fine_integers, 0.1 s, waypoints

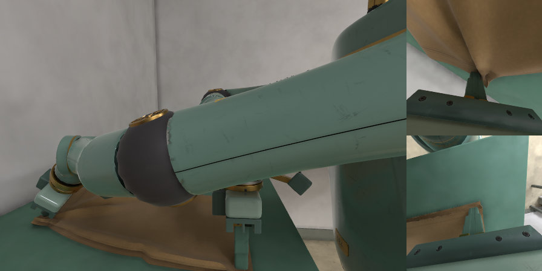R 338 91 18, -1 3 -100, -9 100 3, 0. L 784 10 22, 67 -24 -70, -7 92 -38, 0. Base. Camera 328 430 259, 20 -97 -12, -98 -20 -1
33827,9112,1760,1347,-31341,-520,0,78410,1000,2238,-2695,23815,-4398,0,0,0,0

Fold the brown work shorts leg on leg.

33827,9112,1360,1359,-31326,-524,1,78441,1005,1751,-2699,23860,-4383,0,13,-40,0
